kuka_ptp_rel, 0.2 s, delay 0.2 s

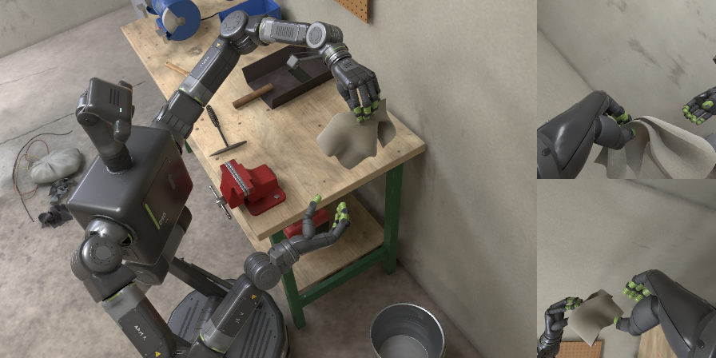R joints 47 30 -47 112 32 -25 141, 508 37 1212, 10 94 34, 94 2 -33, 44, tips 15 18 124, 21 76 125, 4 76 126, -12 76 122, -28 79 109. L joints -46 125 63 84 152 -38 -39, 554 211 1338, 36 -45 -82, -54 62 -58, 1, tips 15 -33 124, 21 -49 125, 5 -49 126, -13 -48 122, -27 -49 109. Torso joints 353. Camera 710 -629 2144, -30 58 -76, 95 28 -16

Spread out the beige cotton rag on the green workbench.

R: PTP_REL {A1 -5.46, A2 -7.38, A3 5.12, A4 -4.34, A5 -6.74, A6 6.81, A7 -1.91}
L: PTP_REL {A1 3.96, A2 4.01, A3 -3.57, A4 0.36, A5 -5.48, A6 2.90, A7 12.60}
L: GRIP(0.0)
SET_torso({t1 -1.2})
